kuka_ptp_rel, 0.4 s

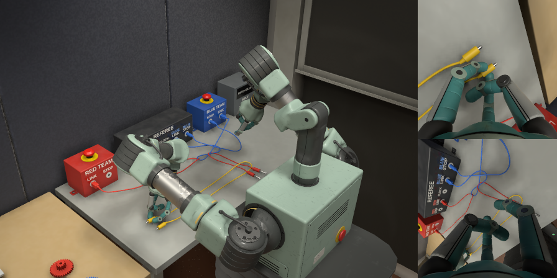R joints 141 -16 136 121 78 54 -112, 505 -335 170, 50 0 -87, -87 0 -50, 33, tips 0 28 102, 20 11 146, -20 11 147. L joints 107 6 -125 91 132 -101 16, 496 115 19, 1 45 -89, 3 89 45, 18, tips 0 -28 101, 12 -1 146, -12 -2 146. Torso joints 275. Base. Camera -407 819 1027, 58 -62 -53, -73 -68 1

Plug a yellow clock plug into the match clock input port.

L: PTP_REL {A1 3.83, A2 -0.43, A3 1.20, A4 0.49, A5 3.92, A6 -2.22, A7 -1.24}
L: GRIP(3.1)
